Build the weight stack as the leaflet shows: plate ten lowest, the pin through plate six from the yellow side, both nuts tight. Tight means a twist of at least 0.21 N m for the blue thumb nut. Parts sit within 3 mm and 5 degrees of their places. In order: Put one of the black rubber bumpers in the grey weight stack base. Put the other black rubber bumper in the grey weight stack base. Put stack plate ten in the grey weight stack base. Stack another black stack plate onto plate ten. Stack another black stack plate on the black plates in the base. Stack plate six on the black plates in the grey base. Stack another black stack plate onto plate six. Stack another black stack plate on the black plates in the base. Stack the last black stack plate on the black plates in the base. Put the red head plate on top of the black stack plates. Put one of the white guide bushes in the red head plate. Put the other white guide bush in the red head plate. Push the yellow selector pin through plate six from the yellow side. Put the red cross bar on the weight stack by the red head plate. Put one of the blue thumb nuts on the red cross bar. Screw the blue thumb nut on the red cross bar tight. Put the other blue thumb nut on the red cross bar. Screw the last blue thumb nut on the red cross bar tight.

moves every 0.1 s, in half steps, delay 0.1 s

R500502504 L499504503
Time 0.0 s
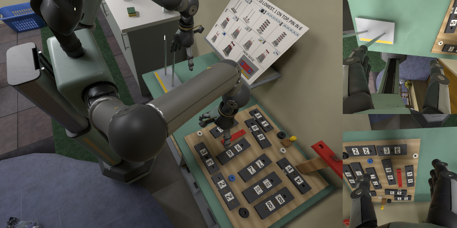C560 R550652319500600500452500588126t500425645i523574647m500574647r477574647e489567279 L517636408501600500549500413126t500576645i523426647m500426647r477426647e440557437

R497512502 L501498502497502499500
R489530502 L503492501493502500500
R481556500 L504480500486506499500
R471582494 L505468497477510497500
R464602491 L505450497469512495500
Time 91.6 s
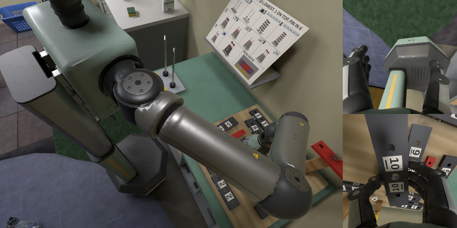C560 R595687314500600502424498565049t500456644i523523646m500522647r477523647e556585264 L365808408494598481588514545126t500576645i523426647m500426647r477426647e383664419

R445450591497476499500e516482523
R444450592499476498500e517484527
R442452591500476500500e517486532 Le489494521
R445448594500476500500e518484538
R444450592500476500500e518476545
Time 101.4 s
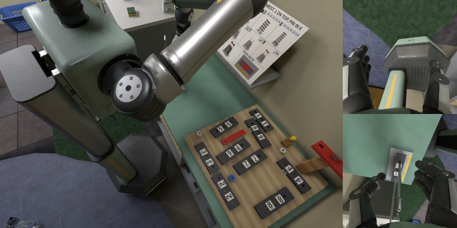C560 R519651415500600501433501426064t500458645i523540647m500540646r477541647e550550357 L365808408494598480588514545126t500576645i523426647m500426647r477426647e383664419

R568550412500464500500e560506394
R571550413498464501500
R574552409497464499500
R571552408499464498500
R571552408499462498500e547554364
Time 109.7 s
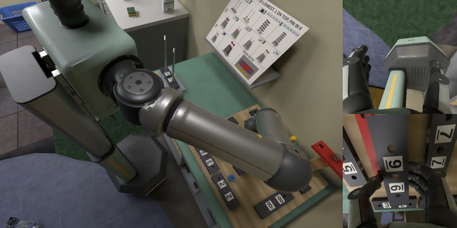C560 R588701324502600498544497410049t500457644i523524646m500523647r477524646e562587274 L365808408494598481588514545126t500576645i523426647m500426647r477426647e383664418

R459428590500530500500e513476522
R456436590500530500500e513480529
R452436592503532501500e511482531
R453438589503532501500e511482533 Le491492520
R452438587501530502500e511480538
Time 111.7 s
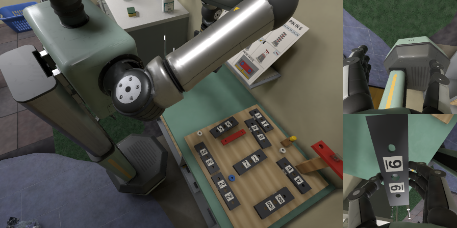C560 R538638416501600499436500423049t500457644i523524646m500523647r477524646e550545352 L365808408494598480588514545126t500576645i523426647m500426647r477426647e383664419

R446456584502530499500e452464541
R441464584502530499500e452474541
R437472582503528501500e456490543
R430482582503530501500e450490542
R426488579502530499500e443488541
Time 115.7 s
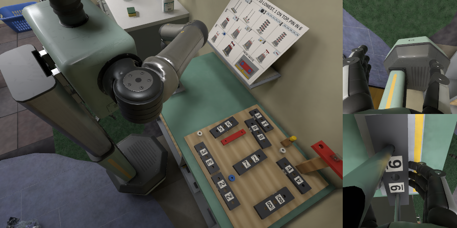C560 R499703443500600500410500457048t500457644i523524646m500522647r477524646e522593389 L365808408494598480588514545126t500576645i523426647m500426647r477426647e383664418

hold
hold
R500508504t500513499i500493499m500492498r500493499
Rt500499500i500499500m500499500r500499500
Ri500501500m500501500r500501500
Rm500501500
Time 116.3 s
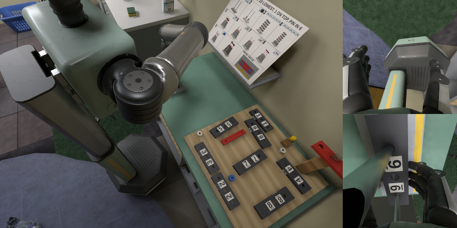C560 R499703443500600501410500457051t500454645i523524647m500523647r477524646e522594388 L365808408494598481588514545126t500576645i523426647m500426647r477426647e383664418

R501506506t500501500i500501500m500501500r500501500
Rt500499500i500501500m500501500r500501500
Rt500496500i500505500m500506500r500505500
Rt500492500i500514500m500514500r500514500
Rt500490500i500518500m500519499r500519500
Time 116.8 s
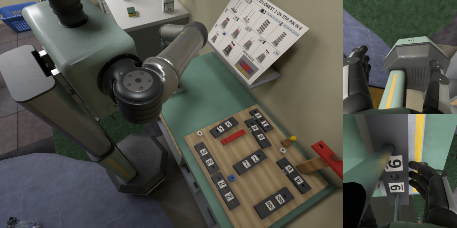C560 R499703443501600501410501457061t500451645i523530647m500529647r477530646e521594389 L365808408494598480588514545126t500576645i523426647m500426647r477426647e383664418

Rt500494500i500515500m500517500
Rt500498500m500510500
Rt500501500
R500504504498500501500t500502500
Rt500503500
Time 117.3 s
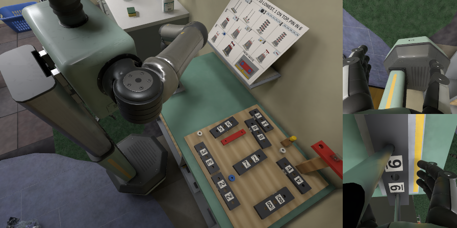C560 R499703443500600501410501457082t500446645i523545647m500545647r477545646e521594389 L365808408494598481588514545126t500576645i523426647m500426647r477426647e383664418

R500502504t500503500
R500498504t500503500
R500482504t500503500
R500458504t500504500
R500432504t500504500
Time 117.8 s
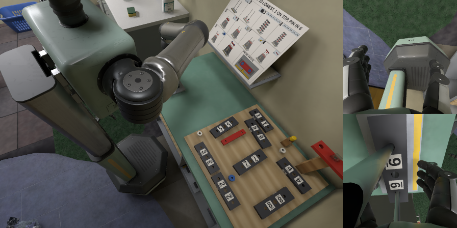C560 R498698443500600500410500457078t500450645i523545647m500545647r477545646e523590388 L365808408494598480588514545126t500576645i523426647m500426647r477426647e383664418

R500408504
R500390504
R502380503
R500378504e529406471
R500376504e516390469
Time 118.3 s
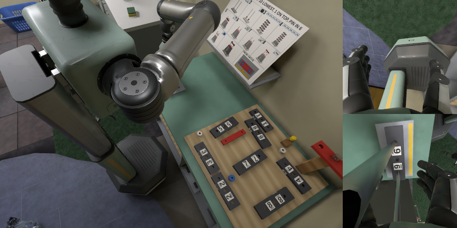C560 R498667443500600501410501457075t500453645i523545647m500545647r477545646e528571385 L365808408494598480588514545126t500576645i523426647m500426647r477426647e383664419

R500380504e506390468
R504384502e504392460
R513408487e519414451
R528442469
R546484444
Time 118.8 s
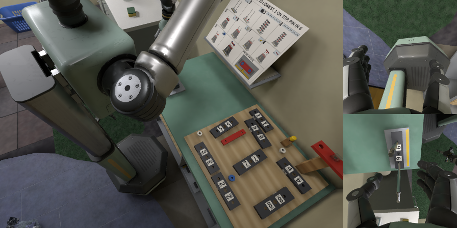C560 R501640439500600501410501457075t500453645i523545647m500545647r477545646e528548378 L365808408494598480588514545126t500576645i523426647m500426647r477426647e383664419

R564516424
R571536413498506501500
R571540408499512498500
R569540409499516498500e585506393
R571540408498522501500e577510388
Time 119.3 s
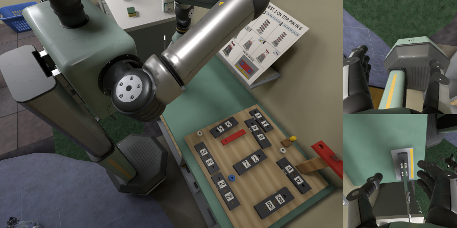C560 R519647415501600501407501464075t500453645i523545647m500545647r477545646e549550358 L365808408494598481588514545126t500576645i523426647m500426647r477426647e383664419

R572540410498526501500e572516382
R573538412498528501500e560520382
R571538413497528499500
R572538410499528498500
R572538410500528500500
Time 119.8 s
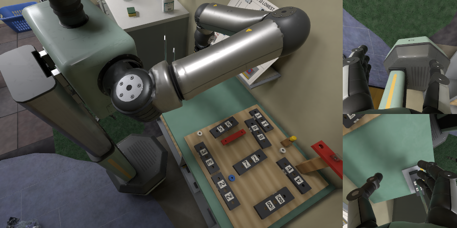C560 R539657389500600501401500489075t500453645i523545647m500545647r477545646e564556332 L365808408494598481588514545126t500576645i523426647m500426647r477426647e383664418

R575540408500530500500e525524363
R575540408497530499500e516526364
R574540409497528499500e510542358
R573540412500528500500e500546360
R575538411499528498500e489540369
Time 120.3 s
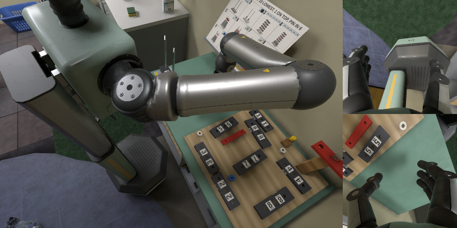C560 R559667364500600501401499516075t500453645i523545647m500545647r477545646e568566302 L365808408494598480588514545126t500576645i523426647m500426647r477426647e383664418

R572538410499528498500e480534377
R574538409500528500500e472532379
R575538411500528500500
R574538409497528499500e465546400
R574538406497530499500
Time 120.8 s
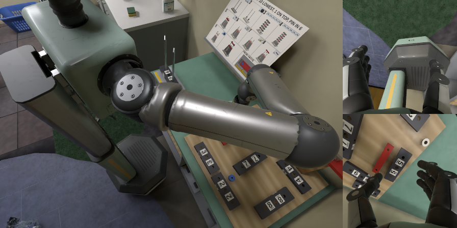C560 R578677338499600500409499541075t500453645i523545647m500545647r477545646e563575278 L365808408494598480588514545126t500576645i523426647m500426647r477426647e383664418

R574538406499530498500
R571536408499528498500
R568536408499528498500
R568536408499528498500
R568536403499528498500
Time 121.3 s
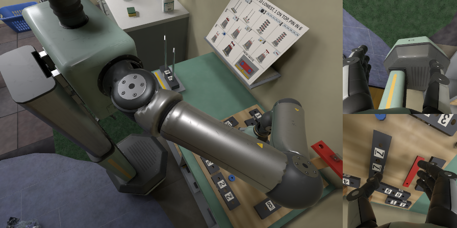C560 R597687312500600500423500564075t500453645i523545647m500545647r477545646e557581264 L365808408494598481588514545126t500576645i523426647m500426647r477426647e383664419

R567536401500528500500
R564534401500528500500
R560532401499528498500
R557532398499528498500
R555532397499528498500
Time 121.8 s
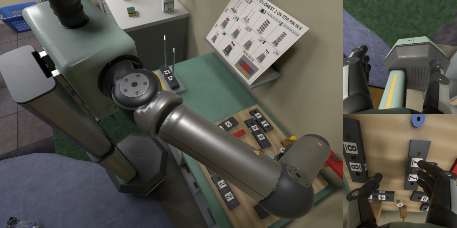C560 R615696283499600501443499582075t500453645i523545647m500545647r477545646e555585263 L365808408494598481588514545126t500576645i523426647m500426647r477426647e383664419

R551530399499524498500
R542526411499518498500
R533520427500512500500
R519514451
R507506477
